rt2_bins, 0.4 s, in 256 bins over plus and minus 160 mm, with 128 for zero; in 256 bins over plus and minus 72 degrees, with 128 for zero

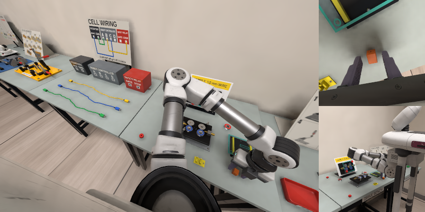R 453 -264 27, 0 0 -100, -37 -93 0, 42. Base. Camera 247 23 552, 66 20 -72, 29 -96 0

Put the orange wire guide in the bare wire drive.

0 128 128 127 128 128 128 251 128 128 128
